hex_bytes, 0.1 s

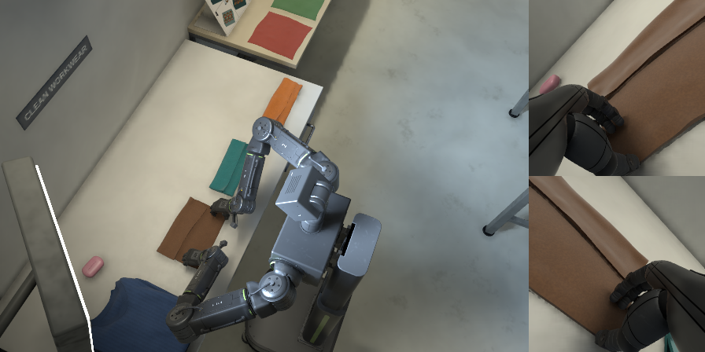R -126 1823 826, -3 100 2, -92 -3 39, 35, tips 12 16 105, 18 63 105, 3 63 105, -11 64 102, -23 65 92. L -211 1822 634, -3 100 1, 92 3 -39, 36, tips 13 -15 105, 18 -63 105, 3 -63 105, -11 -64 102, -23 -65 92. Base. Camera 2641, 3 87 49, 100 -3 0

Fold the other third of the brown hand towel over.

8007FF8098008008009138008008008008008008008008008008008008008008007FF8018088008008008F6800800800800800800800800800800800800800800800800800800
